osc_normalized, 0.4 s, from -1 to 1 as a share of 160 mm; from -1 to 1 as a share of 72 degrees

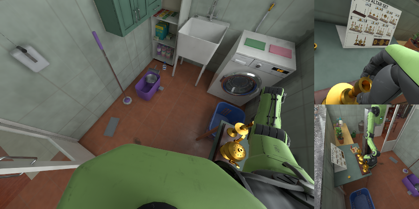R 428 -548 300, 2 1 -100, -91 -41 -2, 25, tips 15 26 125, 24 67 126, 6 66 124, -10 41 59. Base. Camera 115 11 932, 47 9 -88, 18 -98 0

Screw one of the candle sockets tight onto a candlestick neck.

[-0.002, 0.000, 0.004, 0.000, -0.007, 0.068, 0.20, 0.002, -0.051, 0.001, 0.002, 0.047, 0.002, -0.001, 0.051, 0.007, 0.000, 0.000, 0.018, 0.000, 0.000, 0.000]
